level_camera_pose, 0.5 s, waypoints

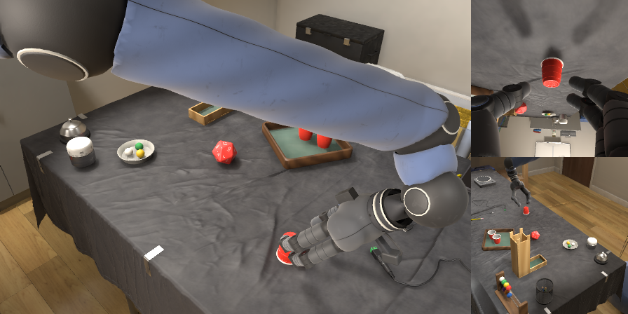R 127 543 490, -47 76 45, -69 0 -72, 58, tips 0 -41 176, 15 40 178, -15 40 178. Camera 623, 0 60 80, 100 1 0
R532636373453576545431500428058t500500500i500500500m500500500

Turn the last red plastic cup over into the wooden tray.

R527648376453576545431500428058
